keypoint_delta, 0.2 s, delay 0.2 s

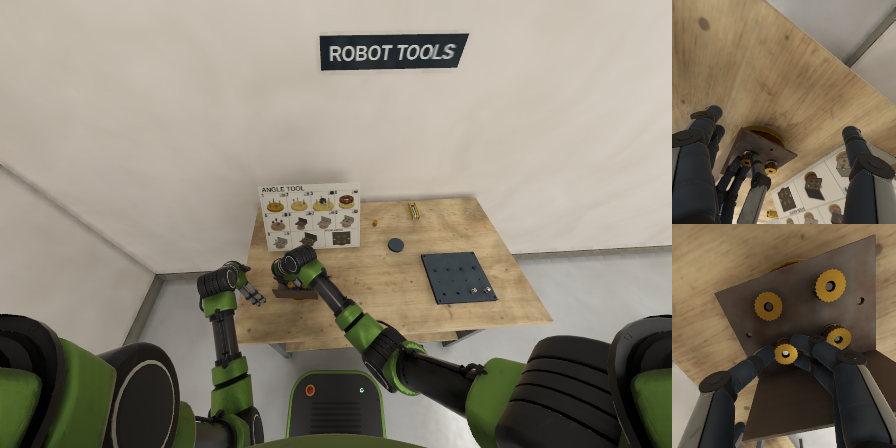R -173 812 350, 0 100 0, 97 0 -25, 17, tips 0 -17 146, 12 16 146, -12 17 146. L -304 790 339, 22 97 13, -50 0 86, 126, tips 0 75 145, 12 -74 147, -12 -74 147. Base. Head 0 52. Camera 887, 0 78 62, 100 0 0

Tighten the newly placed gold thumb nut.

R500500500505499501495499500t500501500i500500501m500500501 L500500500 B500500500 E500500
